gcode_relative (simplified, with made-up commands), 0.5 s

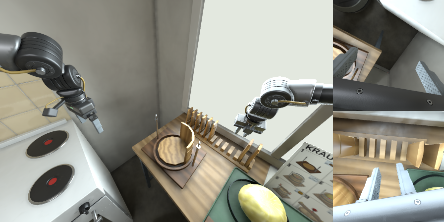R 560 -348 227, 23 -10 -97, -40 -92 -1, 30. L 442 363 342, 0 0 -100, 41 91 0, 110. Base. Camera 136 8 683, 78 7 -62, 9 -100 0

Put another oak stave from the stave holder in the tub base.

T1 G91 G1 X-17.1 Y-57.8 Z-15.6 A-0.2 B0.1 C-15.7 S30.0
